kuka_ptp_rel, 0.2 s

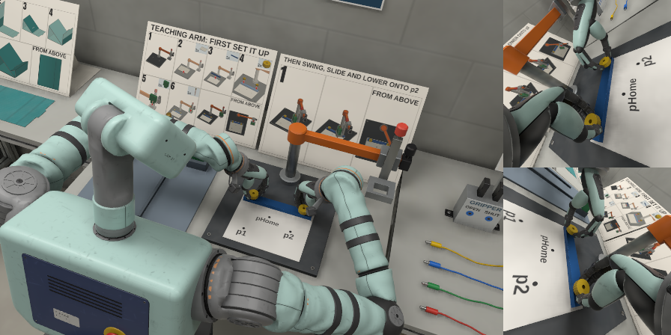R joints 32 59 -6 117 102 -93 19, 491 -261 861, 0 0 -100, 68 73 0, 18, tips 7 23 104, 19 54 106, 4 55 105. L joints 98 26 -78 98 75 -73 79, 490 -124 862, 0 0 -100, -74 68 0, 19, tips 15 -21 104, 18 -53 105, 3 -54 105. Torso joints 166. Base. Camera -292 -337 1753, 69 20 -70, 34 -94 6

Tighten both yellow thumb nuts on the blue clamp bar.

R: PTP_REL {A1 -0.19, A2 0.12, A3 -0.07, A4 0.59, A5 -1.15, A6 0.32, A7 1.85}
R: GRIP(3.7)
R: SET_thumb({thumb_x 1.4, thumb_y 0.9, thumb_z -0.9})
L: PTP_REL {A1 -0.24, A2 0.28, A3 0.23, A4 -0.08, A5 0.34, A6 1.02, A7 -2.37}
L: GRIP(4.4)
